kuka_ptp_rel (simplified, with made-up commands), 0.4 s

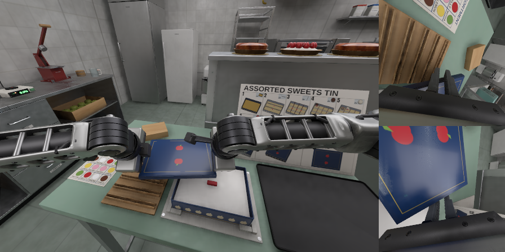R joints 88 41 -90 128 54 -91 2, 440 -126 947, 56 -5 -83, 82 -7 56, 13. L joints 85 41 -87 124 54 -85 -12, 460 109 947, 56 -4 -83, 82 -8 56, 13. Torso joints 376. Base. Camera 129 -9 1270, 84 -9 -54, -10 -99 0

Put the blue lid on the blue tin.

R: PTP_REL {A1 0.01, A2 -0.05, A3 0.00, A4 -0.03, A5 0.01, A6 -0.02, A7 0.01}
R: GRIP(13.1)
SET_base({forward -4.0, left -0.5, turn_left -0.95})
